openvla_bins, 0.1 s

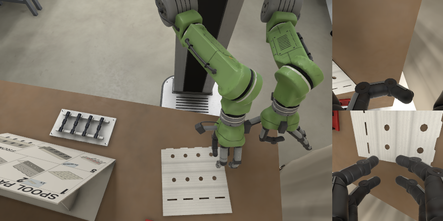R 170 142 599, 3 80 60, -4 -60 80, 24, tips 18 -20 147, 18 20 147, -18 20 147, -18 -20 147. L 325 98 639, 10 69 71, 97 8 -21, 126, tips 18 99 131, 18 -103 128, -18 22 97, -18 103 128. Base. Camera 692, -1 -45 -89

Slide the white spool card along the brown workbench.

128 130 133 128 128 128 49 128 128 128 128 128 128 128 128 128 128 128 128 128 131 133 128 128 128 255 128 128 128 128 128 128 128 128 128 128 128 128 128 128 128
